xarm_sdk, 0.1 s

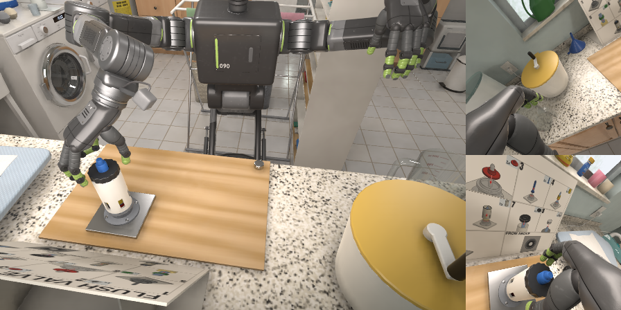R 645 -253 164, 0 0 -100, 64 -77 0, 71, tips 15 3 124, 24 90 125, 7 90 125, -10 40 64, -21 39 58. L 430 319 306, 0 0 -100, -100 0 0, 96, tips 15 12 123, 21 -106 124, 4 -106 125, -13 -107 122, -28 -104 102. Camera 1012 11 555, -73 -1 -68, -3 100 1
right.set_servo_cartesian([645.1, -252.7, 164.0, 180.0, 0.2, 40.0])
right.set_gripper_position(632)
right.move_thumb(15.4, 3.4, 124.4)
right.move_index(24.2, 89.8, 125.5)
right.move_middle(6.6, 89.8, 125.4)
right.move_ring(-9.5, 39.6, 64.2)
right.move_little(-21.4, 38.8, 57.8)
left.set_servo_cartesian([429.6, 319.1, 306.1, 179.9, 0.0, -90.0])
left.set_gripper_position(850)
left.move_thumb(15.0, 12.0, 123.1)
left.move_index(21.1, -105.7, 124.2)
left.move_middle(4.0, -106.2, 125.3)
left.move_ring(-12.6, -106.9, 121.5)
left.move_little(-28.2, -104.4, 102.2)

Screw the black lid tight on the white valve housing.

right.set_servo_cartesian([644.6, -252.2, 164.0, 180.0, 0.2, 67.5])
right.set_gripper_position(624)
right.move_thumb(15.4, 4.6, 124.4)
right.move_index(24.2, 89.6, 125.5)
right.move_middle(6.6, 90.1, 125.5)
right.move_ring(-9.5, 39.6, 65.8)
right.move_little(-21.4, 38.8, 59.8)
left.set_servo_cartesian([429.8, 319.5, 305.9, 180.0, 0.1, -90.0])
